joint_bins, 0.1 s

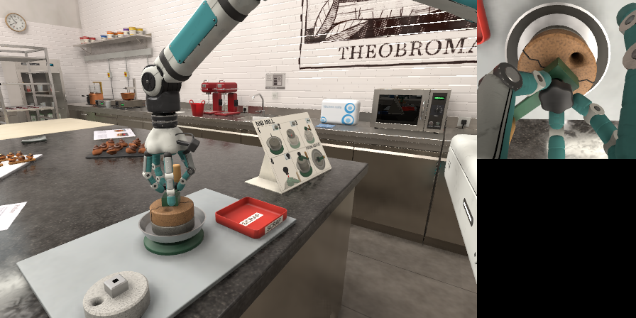R joints 0 52 74 -1 54 -28, 718 -2 162, 1 -2 -100, 88 47 0, 31, tips 0 -23 146, 89 -29 145, 14 19 147, -14 19 146, -99 -32 140. Torso joints 867. Camera 229 457 411, 51 -82 -27, -85 -53 -1

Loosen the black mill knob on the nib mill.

128 128 127 128 129 128 26 128 128 128 128 128 128 128 128 128 128 128 128 128 128 128 128
